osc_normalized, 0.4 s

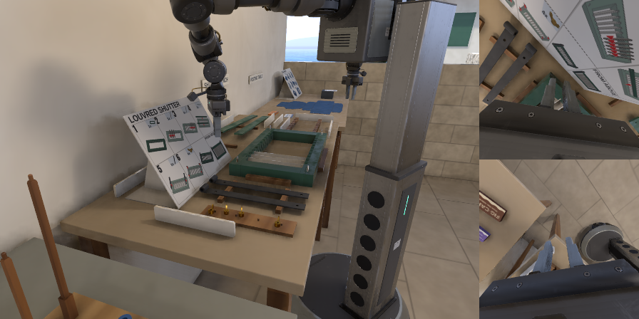R 466 -583 151, 0 0 -100, -100 -2 0, 27. L 301 475 158, 0 0 -100, 91 -41 0, 15. Base. Camera -539 1015 446, 74 -56 -37, -61 -79 0

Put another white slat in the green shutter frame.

[-0.008, -0.006, -0.002, 0.000, 0.000, 0.000, 0.51, 0.004, -0.001, 0.001, 0.000, 0.000, 0.000, 0.73, 0.143, 0.006, 0.132]
